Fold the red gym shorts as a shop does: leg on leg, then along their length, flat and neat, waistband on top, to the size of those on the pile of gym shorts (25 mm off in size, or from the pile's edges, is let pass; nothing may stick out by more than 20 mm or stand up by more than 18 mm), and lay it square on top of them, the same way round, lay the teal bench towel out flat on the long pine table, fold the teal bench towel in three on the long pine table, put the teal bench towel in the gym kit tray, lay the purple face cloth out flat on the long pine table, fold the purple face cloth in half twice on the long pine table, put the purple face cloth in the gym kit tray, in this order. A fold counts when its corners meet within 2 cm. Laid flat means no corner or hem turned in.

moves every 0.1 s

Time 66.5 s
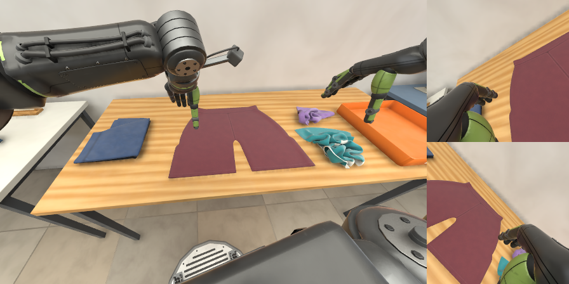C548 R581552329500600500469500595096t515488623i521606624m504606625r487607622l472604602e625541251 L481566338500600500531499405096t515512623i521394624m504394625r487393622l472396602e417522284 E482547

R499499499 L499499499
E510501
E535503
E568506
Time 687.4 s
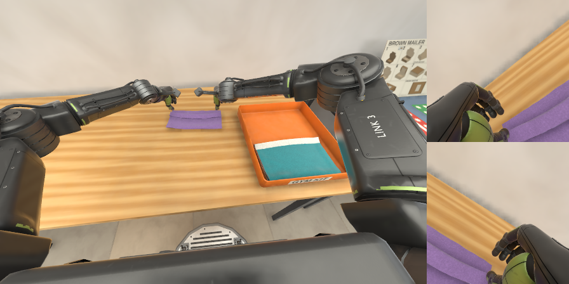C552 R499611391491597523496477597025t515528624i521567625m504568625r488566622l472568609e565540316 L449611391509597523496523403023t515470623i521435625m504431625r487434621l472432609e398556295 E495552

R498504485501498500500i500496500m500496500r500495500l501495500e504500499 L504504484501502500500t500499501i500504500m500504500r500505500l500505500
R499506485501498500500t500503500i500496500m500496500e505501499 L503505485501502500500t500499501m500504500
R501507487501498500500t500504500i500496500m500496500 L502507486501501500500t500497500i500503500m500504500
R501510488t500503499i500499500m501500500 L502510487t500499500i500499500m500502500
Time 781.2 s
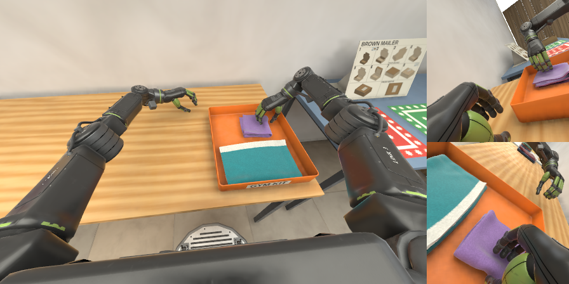C552 R559621374501600491400500491038t515521624i521573625m504573625r487574622l472575609e584565310 L471611390558581508431555453031t515476624i521430625m504430625r487430622l472427609e423573303 E495552

R499488497500502500500
R498485497500505501500
R497483496500506501500
R497481496500507502500
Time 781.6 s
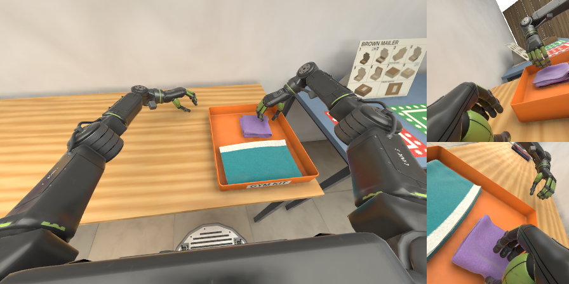C552 R559616373500600491400500497039t515520624i521574625m504574625r487574622l472576609e589563308 L471611390558581508431555453031t515476624i521430625m504430625r487430622l472427609e423573303 E495552

R496480496500506502500
R495480496500506502500
R494480496500505502500
R494481496500505501500
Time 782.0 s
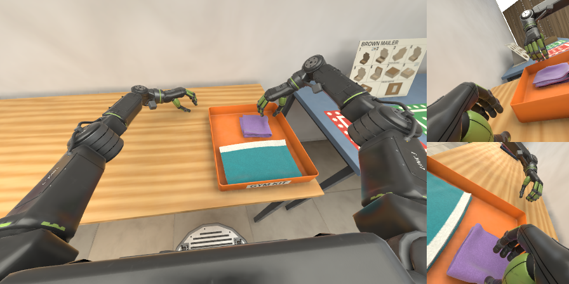C552 R557608372497600492400497506039t515520624i521574625m504574625r487574622l472576609e595562305 L471611390558581508431555453031t515476624i521430625m504430625r487430622l472427609e423573303 E495552

R495483496500504501500
R497489497
hold
R498499499500500500500
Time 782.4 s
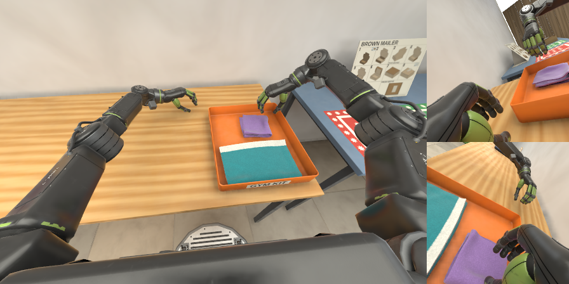C552 R556603372496600492401496510039t515520624i521574625m504574625r487574622l472576609e597560304 L471611390558581508431555453031t515476624i521430625m504430625r487430622l472427609e423573303 E495552

R499499499
hold
hold
hold
R499498499
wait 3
R497502501500502500500l500501500
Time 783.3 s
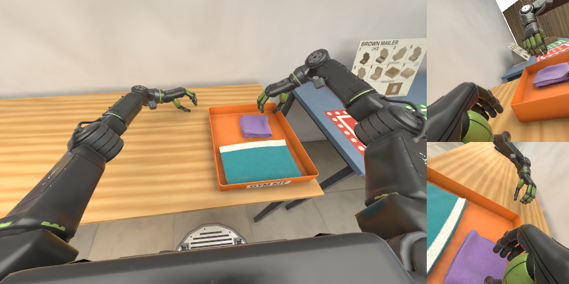C552 R556603372496600492401496510039t515520624i521574625m504574625r487574622l472576609e597560304 L471611390558581508431555453031t515476624i521430625m504430625r487430622l472427609e423573303 E495552

R494506504500505500500t500499500i500501500m500501500r500501500
R492509506501506499500
R491510506501506499500l500501500
R491511506500507499500r500501500
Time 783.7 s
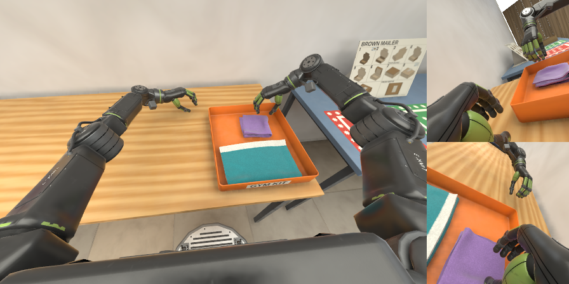C552 R553608375496600492402497519041t515519624i521575625m504575625r487575622l472577609e596562304 L471611390558581508431555453031t515476624i521430625m504430625r487430622l472427609e423573303 E495552

R492511506500508499500t500499500i500501500m500501500l500501500
R493511505501508499500
R494511504501508499500t500499500r500501500l500501500e500502500
R496512502501508499500
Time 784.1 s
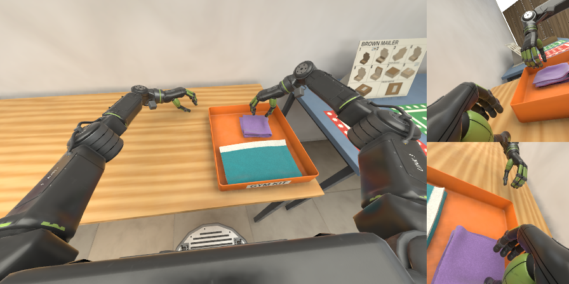C552 R550613378496600493405498530043t515518624i521576625m504576625r487576622l472578609e595564304 L472611390558581508431555453031t515476624i521430625m504430625r487430622l472427609e423573303 E495552

R497511501501507499500
R498512500
R499512499500502500500
R499512499
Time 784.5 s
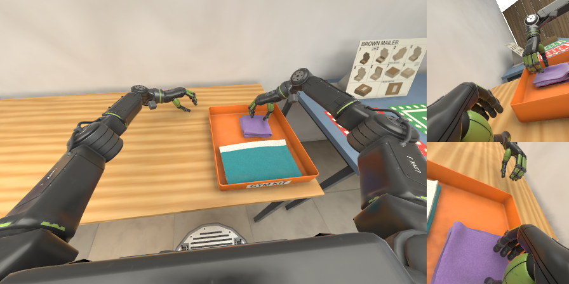C552 R550619378496600494407499536043t515518624i521576625m504576625r487577622l472578609e596566303 L471611390558581508431555453031t515476624i521430625m504430625r487430622l472427609e423573303 E495552

R500511499
R499509499
R499508499
R499507499
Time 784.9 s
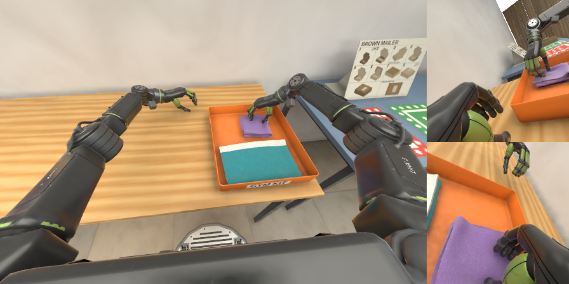C552 R550623378496600494407499536043t515518624i521576625m504576625r487577622l472578609e595568303 L471611390558581508431555453031t515476624i521430625m504430625r487430622l472427609e423573303 E495552

R500505498
R499504498
R499504499t500499500
R499504499t501499501
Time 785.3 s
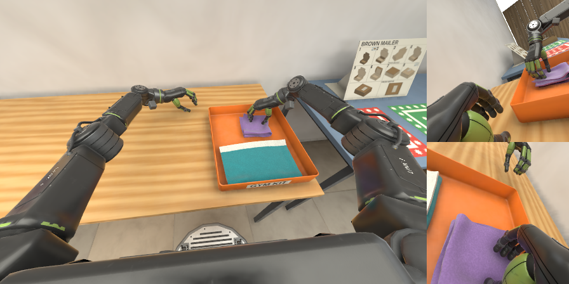C552 R550625378496600494407499536044t515517624i521576625m504576625r487577622l472578609e595569303 L471611390558581509431555453031t515476624i521430625m504430625r487430622l472427609e423573303 E495552

R500504498m500500501
hold
hold
Rm501501501
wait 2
R500503499t501499500i499501500m500501500
R501503499
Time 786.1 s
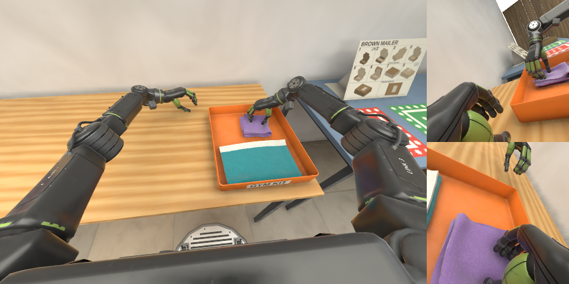C552 R550626379496600494407498536043t515518625i521576625m505576626r487577622l472578609e594570304 L472611390558581509431555453031t515476624i521430625m504430625r487430622l472427609e423573304 E495552

R502502500
R503502500m500502500
R504502501
R504502502t499498499m499501500r501500500
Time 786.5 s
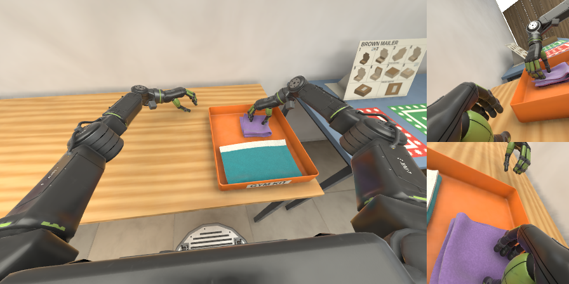C552 R551626379496600494406498535044t517519625i520577625m505577625r487577622l472578609e594570304 L472611390558581509431555453031t515476624i521430625m504430625r487430622l472427609e423573304 E495552

R505502502
R505502502t497498500i501499501
R505502501t496497500
R505501501t497499500i500499500r499496500l501497500
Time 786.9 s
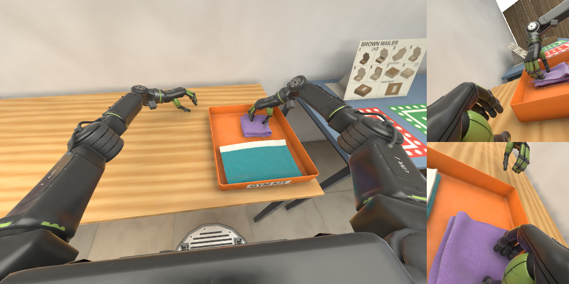C552 R552626380496600494406498535044t518519624i521577626m504578625r488577622l472578609e593570305 L472611390558581509431555453031t515476624i521430625m504430625r487430622l472427609e423573304 E495552

R505501502t498505500i500496499m500498500r499495500l501495500
R505502502
Rt498503500i500497499
Rr500498500
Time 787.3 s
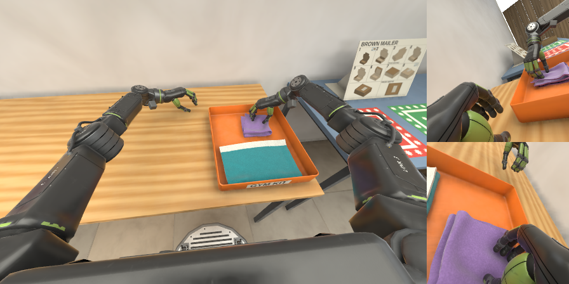C552 R553626381496600494407498536040t518522624i521575625m504577625r487572622l473574609e592570305 L472611390558581509431555453031t515476624i521430625m504430625r487430622l472427609e423573304 E495552

Rt497500500l500499500
Rt497499500i500499500
R502501499
R501500499500500498500t497499500
R501499499499500496500t497498500
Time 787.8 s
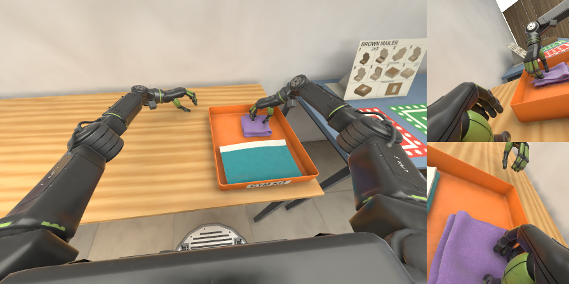C552 R553626381497600493407500536040t518522624i521576625m504577625r487571622l473573609e592569305 L472611390558581509431555453031t515476624i521430625m504430625r487430622l472427609e423573304 E495552

R500498499499500495500i500499500
R500497499499500495500
R500497499498500496500
R499498498498500497500
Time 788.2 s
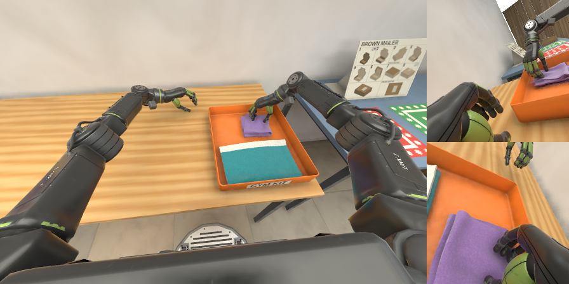C552 R553625381503600491407506535041t516520624i521576625m504577625r487571622l473573609e591568306 L472611390558581508431555453031t515476624i521430625m504430625r487430622l472427609e423573303 E495552

R497498497
R496498495500500499500
R496499494
R495499494
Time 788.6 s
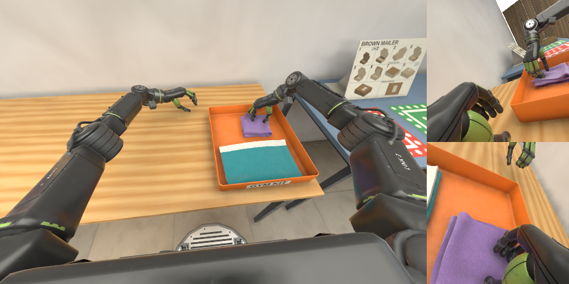C552 R551624379504599491407507536040t515520624i521575625m504576625r487571622l473573609e592567305 L471611390558581508431555453031t515476624i521430625m504430625r487430622l472427609e423573303 E495552

R495499494
R496499495
R496499495
R496499495
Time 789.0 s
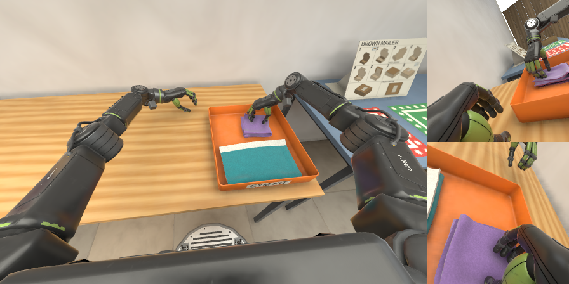C552 R550624378504599491407507536040t515520624i521574625m504575625r487571622l473573609e593567305 L471611390558581508431555453031t515476624i521430625m504430625r487430622l472427609e423573303 E495552

R497499496e500497501
R498499497
R498499497
hold
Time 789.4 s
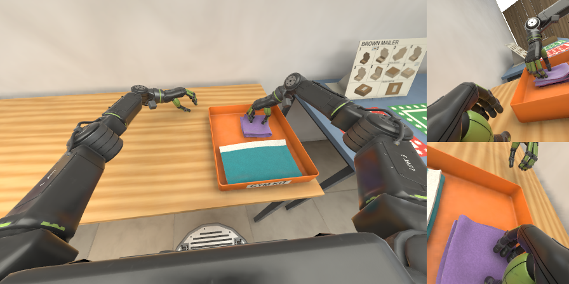C552 R549624377504599491407507536040t515520624i521574625m504575625r487571622l473573609e594566304 L472611390558581508431555453031t515476624i521430625m504430625r487430622l472427609e423573303 E495552

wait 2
R498499498
R497499498
R497499498
R497499498
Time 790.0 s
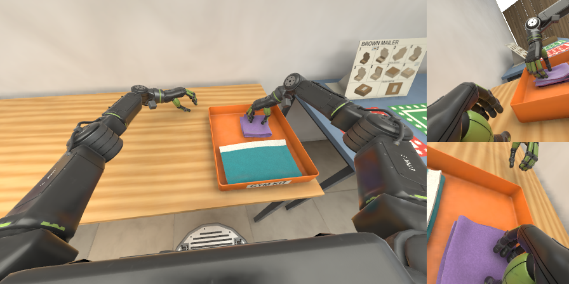C552 R549624377504599491407507536040t515520624i521574625m504575625r487570622l473573609e594567304 L471611390558581508431555453031t515476624i521430625m504430625r487430622l472427609e422573303 E495552

R496499498
R496499498
R495499497
R495499497
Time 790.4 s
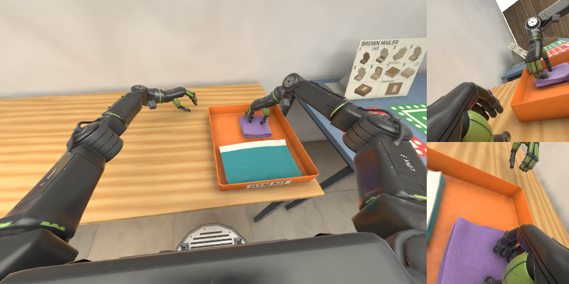C552 R547624376504599491407507536040t515520624i521574625m504575625r487570622l473573609e594567304 L471611390558581508431555453031t515476624i521430625m504430625r487430622l472427609e422573303 E495552

R495499497
R495499497
R496499498
R497498498
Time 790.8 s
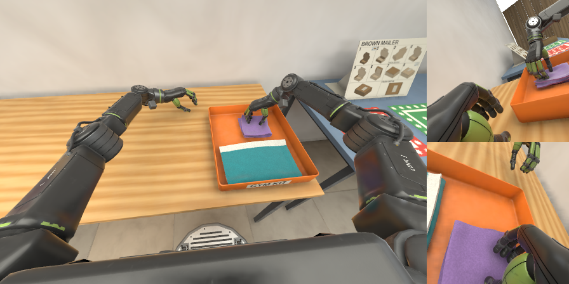C552 R546624376504599491407507536040t515520624i521574625m504575625r487570622l473573609e594567304 L471611390558581508431555453031t515476624i521430625m504430625r487430622l472427609e423573303 E495552

R497497498
R498495498
R499493499501500501500
R499492499
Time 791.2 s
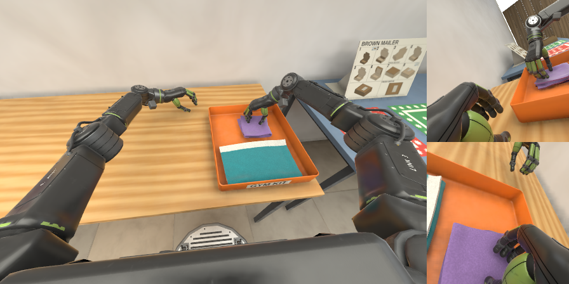C552 R545623376504600491407507536040t515520624i521574625m504575625r487570622l473573609e595566304 L472611390558581508431555453031t515476624i521430625m504430625r487430622l472427609e423573303 E495552

R500492499500500501500t500498500i500502500m500501500r500506500l500506500
R500492499500500501500
hold
Rr500502500
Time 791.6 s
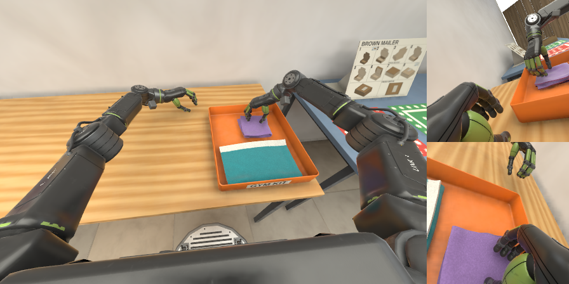C552 R545621376502600492407505535043t515518624i521576625m504576625r487576622l473578609e595566304 L472611390558581508431555453031t515476624i521430625m504430625r487430622l472427609e423573303 E495552

hold
hold
R502500499501498501500t500498500i500502500m500502500r500502500l500502500
R504502499501497502500t500496500i500504500m500504500r500504500l500504500
R505503499501496503500
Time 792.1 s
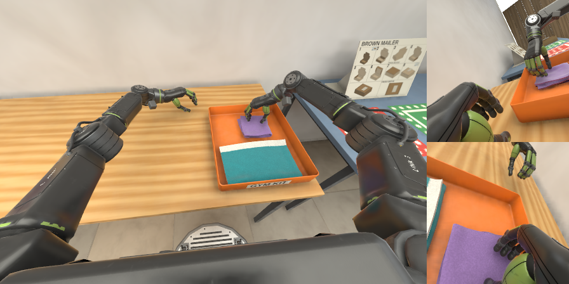C552 R546621376501600492406504533047t515516624i521578625m504578625r487578622l473580609e595566303 L472611390558581508431555453031t515476624i521430625m504430625r487430622l472427609e423573303 E495552

R505503499501496503500t500496500i500504500m500504500r500504500l500504500
R504504500501496503500l500502500
R502505499501496502500
R501505499
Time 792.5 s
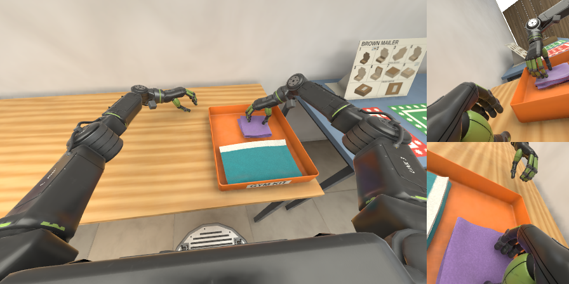C552 R548624376497600493404499528054t515513624i521581625m504582625r487582622l473584609e594568303 L471611390558581508431555453031t515476624i521430625m504430625r487430622l472427609e422573303 E495552

R500504499
R500504499500500500500
R500504499
Rt500499501
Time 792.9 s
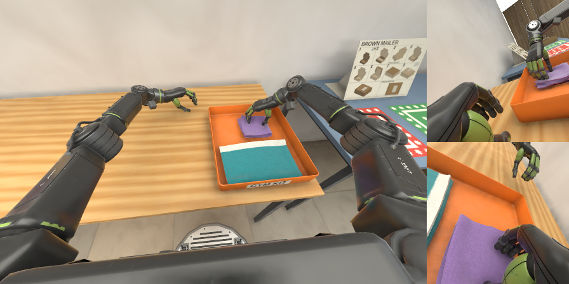C552 R548625376497600494404498527054t515513624i521582625m504582625r487582622l473584609e594569304 L471611390558581509431555453031t515476624i521430625m504430625r487430622l472427609e423573303 E495552

Rm500499501
hold
Ri500500501
hold
R501502499
R503502499i499500500
R504502499m499500500
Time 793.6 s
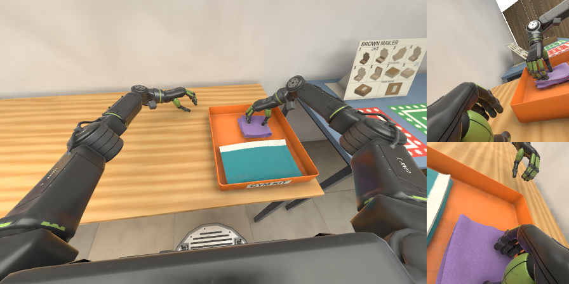C552 R548625377496600494404498527054t515513625i521581626m504581626r487582622l473584609e594569304 L472611390558581509431555453031t515476624i521430625m504430625r487430622l472427609e423573304 E495552

R505502500
R506502501t499498499m499499499
R507501501t499497499
R507501501r501500500
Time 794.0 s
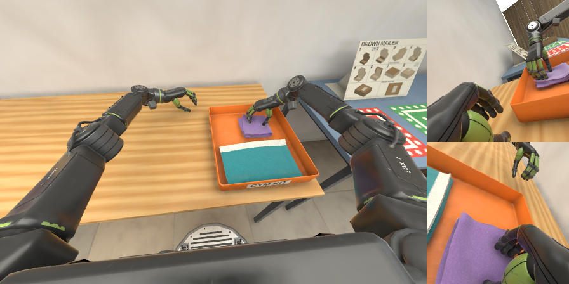C552 R550625377496600494404498527053t516514624i520582626m504582625r487582622l473584609e594569304 L472611390558581509431555453031t515476624i521430625m504430625r487430622l472427609e423573304 E495552

R507501501t498496500
R507501500i500499499m500499500
R508501500t498496500i501499499
R508501500
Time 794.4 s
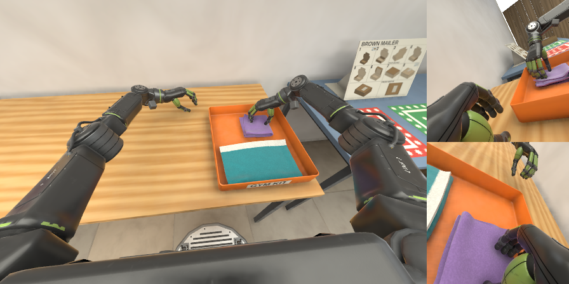C552 R552625378496600494404498527054t516513624i521582625m504582625r488582622l473584609e593569304 L472611390558581509431555453031t515476624i521430625m504430625r487430622l472427609e423573303 E495552

R507501501r499499500
R506501501
R506501500m500498500
R505501500t498497501i500498501
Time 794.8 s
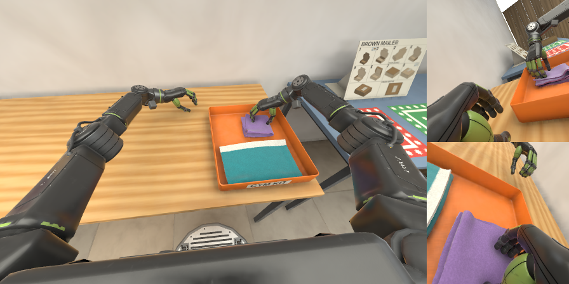C552 R554625378496600494404498527056t515511624i521582625m504582625r487582622l473584609e593569305 L472611390558581509431555453031t515476624i521430625m504430625r487430622l472427609e423573303 E495552

R505501500t498498501
hold
Rt499500500m500499500r500496500l500496500
Rt500505499i499497499r500494500l500495500
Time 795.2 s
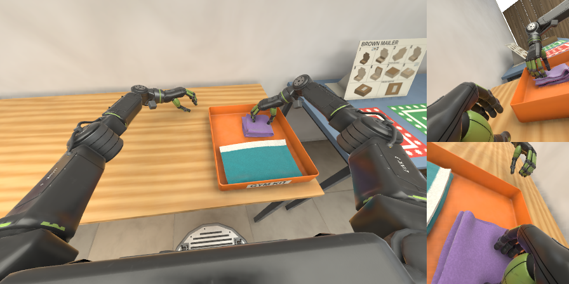C552 R555625379496600494404498527056t515511625i522581626m504582625r487581622l473583609e593569305 L472611390558581509431555453031t515476624i521430625m504430625r487430622l472427609e423573303 E495552

Rt501510499i499495499m500498500r500495500
Rm500497500l500498500
Ri500496500m500496500r500497500l500497500
Rt500503500m500496500r500496500l500496500
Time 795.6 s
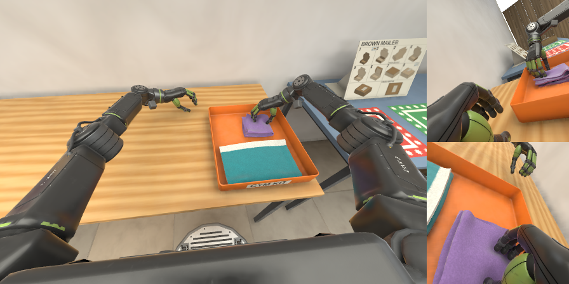C552 R555626379496600494404498527047t516518624i521578625m504581625r487577622l473578609e592569305 L472611390558581509431555453031t515476624i521430625m504430625r487430622l472427609e423573303 E495552

Ri500497500m500496500r500496500l500496500
Rt499501500r500497500
Rt499500500r500497500l500498500
R501500498i500499500m500497500
R500499499500500498500
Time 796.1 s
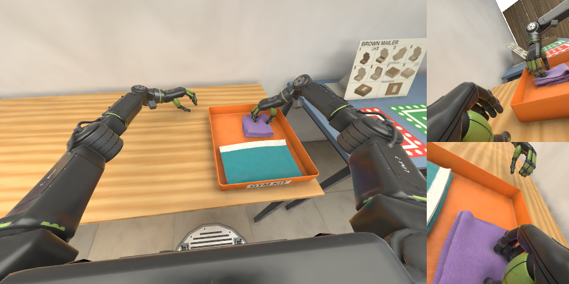C552 R555625379497600494404498527046t515518624i521577625m504580625r487572622l473574609e593569305 L472611390558581508431555453031t515476624i521430625m504430625r487430622l472427609e423573303 E495552

R500498499499500497500
R499498499499500496500t500499500
R499498499499500496500
R498498499499501496500
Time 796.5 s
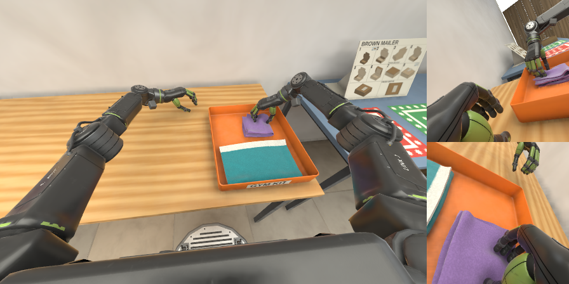C552 R555625379502600492404504527046t515517624i521576625m504579625r487572622l473574609e592568306 L472611390558581508431555453031t515476624i521430625m504430625r487430622l472427609e423573303 E495552

R498498498499501497500
R497498497499500498500
R497498496l500499500
R496498495500500498500
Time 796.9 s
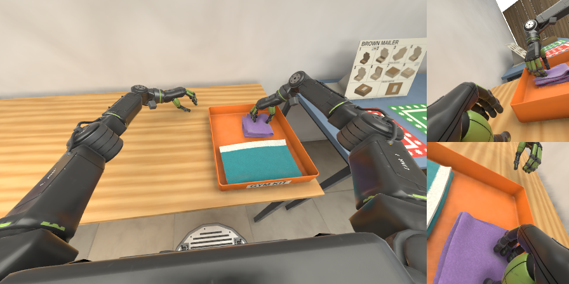C552 R554624378504600492404506527045t515517624i521576625m504577625r487572622l472573609e592567306 L472611390558581508431555453031t515476624i521430625m504430625r487430622l472427609e423573303 E495552

R496499495m500499500r500499500
R495499495
R496499494t500501500e501497501
R496499494
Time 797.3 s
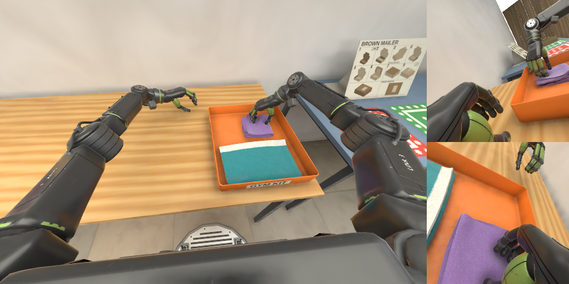C552 R553624376506600492404508527044t515517624i521575625m504576625r487571622l472573609e593567305 L471611390558581509431555453031t515476624i521430625m504430625r487430622l472427609e423573303 E495552

R497498495
hold
R498497498
R498494498500500501500
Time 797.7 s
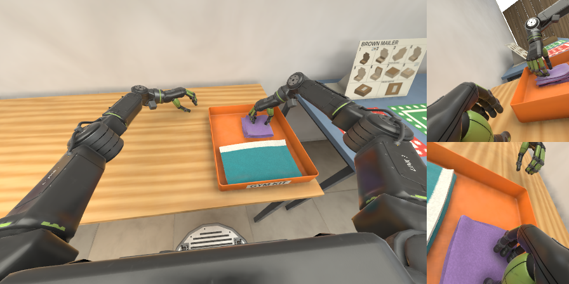C552 R552624376505600492404507527044t515517624i521575625m504576625r487571622l472573609e594566304 L471611390558581508431555453031t515476624i521430625m504430625r487430622l472427609e423573303 E495552

R499491498
R500490499500500501500
R500489499500500501500t500495500i500506500m500505500r500510500l501508500
R499489499
